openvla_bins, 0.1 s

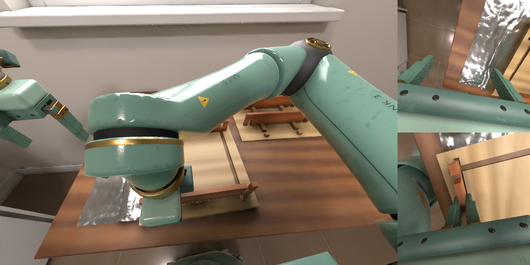R -54 140 283, 0 64 77, -13 -76 64, 10. L -318 12 289, 0 64 77, 99 -11 9, 110. Base. Head -10 50. Camera 375, 0 -64 -77

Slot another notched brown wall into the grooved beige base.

127 129 130 128 128 128 0 128 128 128 128 128 128 255 128 128 128 128 128
